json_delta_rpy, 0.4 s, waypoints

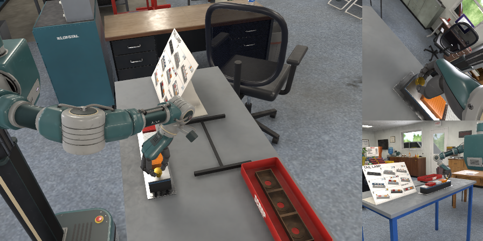R 508 -212 94, 0 -1 -100, -92 -40 0, 19, tips 15 31 124, 24 65 125, 7 65 124, -10 40 61, -21 40 55. Base. Camera 547 -892 828, 5 78 -62, 99 -11 -5

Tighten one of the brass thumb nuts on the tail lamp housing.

{"arm": {"position": {"x": -0.7, "y": -1.7, "z": -1.2}, "rotation": {"roll": 0.4, "pitch": -0.1, "yaw": -31.4}, "grip": 0.05, "thumb": {"thumb_x": 3.9, "thumb_y": 31.7, "thumb_z": -13.9}, "index": {"index_x": -2.6, "index_y": -14.7, "index_z": -5.1}, "middle": {"middle_x": -0.8, "middle_y": -15.3, "middle_z": -6.7}, "ring": {"ring_x": 0.0, "ring_y": 1.1, "ring_z": -3.5}, "little": {"little_x": 0.0, "little_y": 0.0, "little_z": -2.3}}, "base": {"forward": 0.1, "left": 0.1, "turn_left": 0.0}}
